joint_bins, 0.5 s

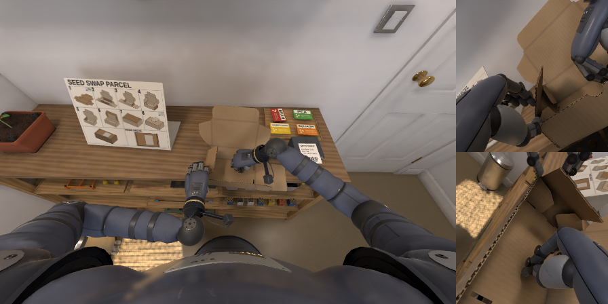R joints 28 31 -50 101 59 -61 -41, 451 -54 835, 12 0 -99, 12 99 1, 0, tips 14 53 121, 20 41 121, 7 53 124, -13 51 122, -28 53 110. L joints 31 37 -98 127 -46 -96 89, 386 92 901, 59 7 -81, -81 5 -58, 25, tips 17 -39 121, 20 -75 126, 4 -83 125, -12 -92 122, -28 -93 107. Torso joints 767. Base. Head 0 56. Camera 119 1 1466, 56 0 -83, 0 -100 0

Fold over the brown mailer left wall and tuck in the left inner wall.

130 128 130 132 127 127 131 0 128 128 128 128 128 128 128 128 128 128 128 128 128 128 128 128 128 131 128 131 129 128 210 126 170 134 128 101 130 128 115 130 128 126 128 128 125 128 128 128 128 128 128 128
